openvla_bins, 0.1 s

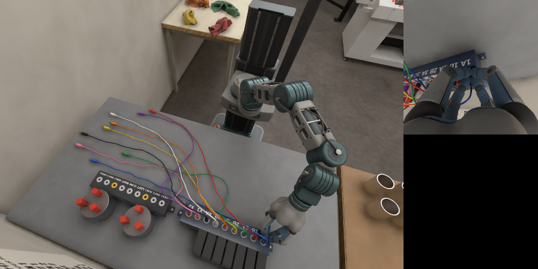R 226 335 662, -37 81 46, 14 54 -83, 4, tips 0 -12 159, 13 0 159, 0 11 158, -13 0 159. Base. Camera 806, 2 -56 -83

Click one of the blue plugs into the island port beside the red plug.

129 126 128 128 128 128 28 128 128 128 128 128 128 128 129 128 128 128 128 128 128 128
